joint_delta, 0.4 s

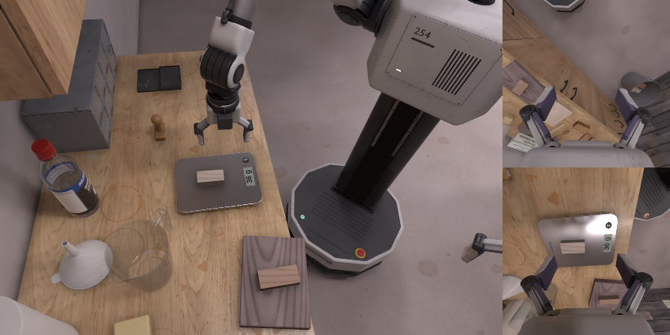R joints 141 15 104 -19 -37 -37, 541 -332 142, 0 0 -100, -68 73 0, 96. L joints 149 0 96 0 -53 0, 564 248 255, 0 0 -100, 0 100 0, 96. Torso joints 730. Camera 940 -10 764, -49 -29 -82, -58 82 5

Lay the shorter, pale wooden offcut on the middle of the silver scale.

done
